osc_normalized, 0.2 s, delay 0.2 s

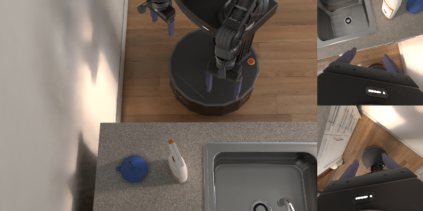R 391 14 228, 0 0 -100, 0 -100 0, 84. L 438 385 217, 24 23 -94, 33 -93 -15, 96. Camera 932 694 1522, -20 -31 -93, -72 69 -7

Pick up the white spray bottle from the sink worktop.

[0.002, -0.001, 0.000, 0.000, 0.000, 0.000, -0.53, 0.145, -0.018, -0.048, 0.050, -0.094, 0.096, -0.75]
